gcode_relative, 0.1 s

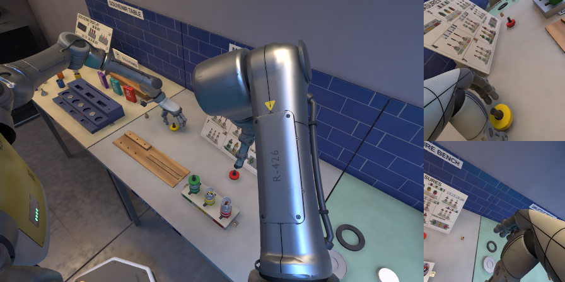R 600 -205 500, 0 0 -100, 100 0 0, 104, tips 9 -10 133, 25 112 135, 7 113 135, -11 113 131. L 637 459 32, 0 0 -100, -70 71 0, 60, tips 12 -13 134, 26 -89 135, 7 -89 135, -11 -43 71. Base. Camera 331 -461 892, 35 60 -72, 87 -50 1

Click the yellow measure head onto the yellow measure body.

T2 G91 G1 X0.2 Y-0.4 Z-3.6 A0.0 B0.0 C0.0 S59.4
